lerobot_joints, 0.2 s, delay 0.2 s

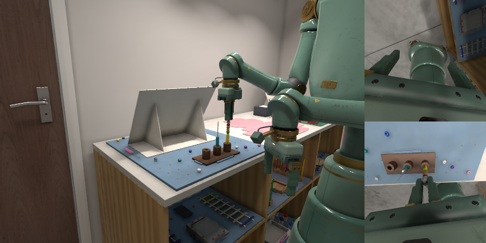R joints 12 -4 -3 105 111 155 -18, 387 -207 963, -1 1 -100, -71 -70 0, 12. L joints 5 0 -27 90 40 -115 65, 334 99 848, 0 0 -100, 0 -100 0, 110. Torso joints 496. Base. Camera 657 617 1142, -9 -97 -23, -100 10 0
{"right_j1.pos": 11.8, "right_j2.pos": -3.9, "right_j3.pos": -2.6, "right_j4.pos": 104.8, "right_j5.pos": 111.3, "right_j6.pos": 154.6, "right_j7.pos": -18.3, "right_grip.pos": 11, "left_j1.pos": 5.3, "left_j2.pos": 0.4, "left_j3.pos": -27.1, "left_j4.pos": 90.5, "left_j5.pos": 39.9, "left_j6.pos": -114.5, "left_j7.pos": 65.1, "left_grip.pos": 100, "t1.pos": 496.2, "forward.pos": 0.0, "left.pos": 0.0, "turn_left.pos": 0.0}

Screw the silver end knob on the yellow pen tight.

{"right_j1.pos": 11.8, "right_j2.pos": -3.9, "right_j3.pos": -2.4, "right_j4.pos": 104.8, "right_j5.pos": 111.4, "right_j6.pos": 154.4, "right_j7.pos": -18.2, "right_grip.pos": 25, "left_j1.pos": 5.3, "left_j2.pos": 0.4, "left_j3.pos": -27.1, "left_j4.pos": 90.5, "left_j5.pos": 39.9, "left_j6.pos": -114.6, "left_j7.pos": 65.1, "left_grip.pos": 100, "t1.pos": 496.1, "forward.pos": 0.0, "left.pos": -0.1, "turn_left.pos": 0.0}
